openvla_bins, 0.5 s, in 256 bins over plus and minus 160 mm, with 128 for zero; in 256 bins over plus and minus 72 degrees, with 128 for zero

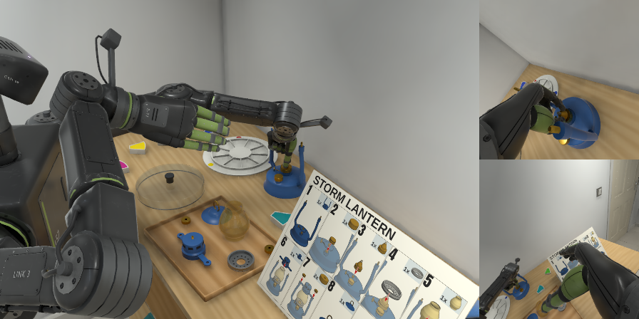R -81 -68 906, 30 11 95, 94 15 -32, 96, tips 15 -12 123, 21 106 124, 4 106 125, -13 107 122, -28 104 102. L 137 5 1470, 2 85 53, 3 53 -85, 1, tips 10 -36 124, 22 -59 126, 7 -45 69, -9 -41 62, -21 -40 56. Base. Camera 870, -2 -85 -53

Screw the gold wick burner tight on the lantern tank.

128 128 128 128 128 128 255 128 128 128 128 128 128 128 128 128 128 128 128 128 128 128 128 128 128 128 128 128 3 119 140 131 134 118 132 128 128 128 128 128 128 128 128 128 128 128 128
